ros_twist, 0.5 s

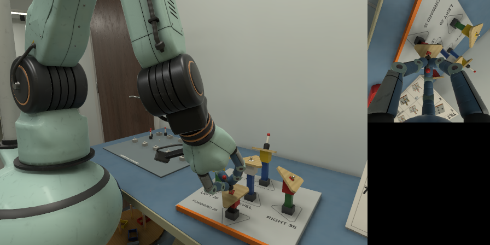R 211 -317 117, 58 6 -81, 80 10 59, 2, tips 0 -11 147, 7 4 146, -7 3 147. Base. Camera -153 -591 348, 66 72 -23, 73 -68 -4

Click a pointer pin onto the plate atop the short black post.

twist: {linear: {x: 0.002, y: 0.003, z: -0.006}, angular: {x: 0.00, y: 0.00, z: 0.00}}
gripper: {position: 0.000}
thumb: {thumb_x: 0.000, thumb_y: 0.000, thumb_z: 0.000}
index: {index_x: 0.000, index_y: 0.000, index_z: 0.000}
middle: {middle_x: 0.000, middle_y: 0.000, middle_z: 0.000}
cmd_vel: {linear: {x: 0.000, y: 0.000}, angular: {z: 0.000}}
